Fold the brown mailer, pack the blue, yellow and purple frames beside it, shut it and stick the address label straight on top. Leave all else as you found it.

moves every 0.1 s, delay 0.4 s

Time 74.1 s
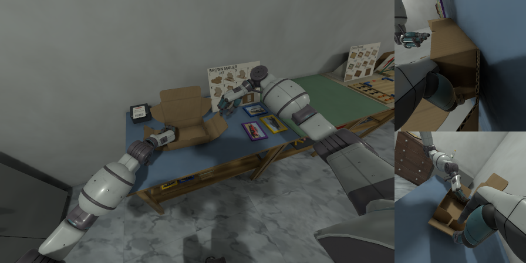C549 R542625396473596493407472476009t522535653i524574654m508554593e623595311 L452651385476536590404501474000t519452652i532435655m506434653e385636233 E487548

R514503506500500503500e503497499
R513505505499500503500i499503501
R510510504499500503500t499500500
R506516503499500504500 Li504520491
R503521502499500505500
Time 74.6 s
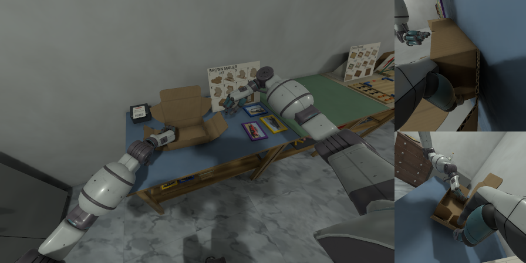C549 R549626399468595492408467476004t522540653i524575655m509554593e624595310 L452651385476537590404500474000t516452652i525435654m506434653e385636233 E487548

R501522501498500505500
R498522500498500505500
R493517499499500504500
R488511497499500503500
R484503496499500504500
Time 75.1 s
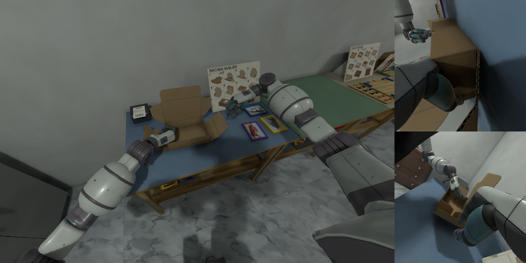C549 R552634400461592490411460477005t521540653i523576655m508554593e622598310 L452651385476537590404500474000t516452652i525435654m506434653e385636233 E487548

R481498495499500505500
R480496495499500506500
R479495495498500506500e496506499
R478495495498500506500
R478493495498500506500
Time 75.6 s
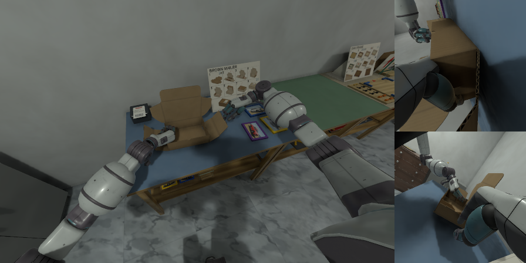C549 R546638398454588488415453478005t521540653i524576655m508554593e619603309 L452651385476537590404500474000t516452652i525435654m506434653e385636233 E487548

R478494495498500506500
R478496494498500507500
R478499494499500507500
R478502495498500507500i500501499
R478505495498500508500
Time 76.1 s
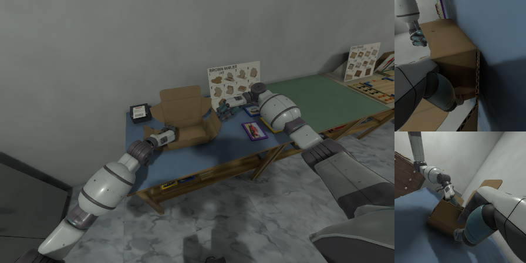C549 R535634396445582486420443480005t521540653i524576655m508554593e616606308 L452651385476537590404500474000t516452652i525435654m506434653e385636233 E487548

R479508495498500508500
R481511495498500508500e488513496
R484514496498500507500i500502501e489511497
R487515497
R490515497
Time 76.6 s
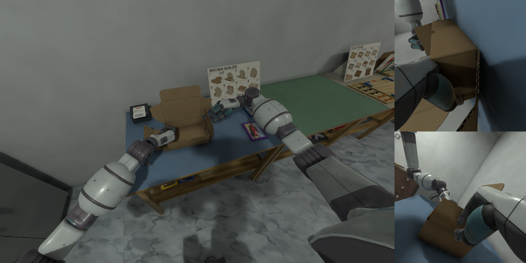C549 R523634393435574483428433481005t521540653i524576654m508554593e610613306 L452651385476537590404500474000t516452652i525435654m506434653e385636233 E487548

R492512498501500497500
R492511498502500492500 L500503501
R493507498503500487500i500497500
R494505498504500484500
R495504499505500482500i500497500
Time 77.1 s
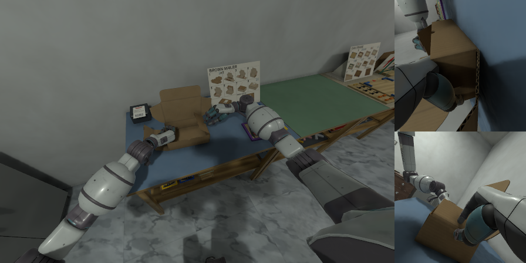C549 R517640391431570482432429482006t521540653i523579655m508554593e606617306 L452651385476537589404500474000t516452652i525435654m506434653e384636233 E487548

R495505499505500482500i500497500
R495506499505500482500i500497500
R496507499505500482500e508483509
R495508499505500482500i500498499
R496511499504500483500i500497499
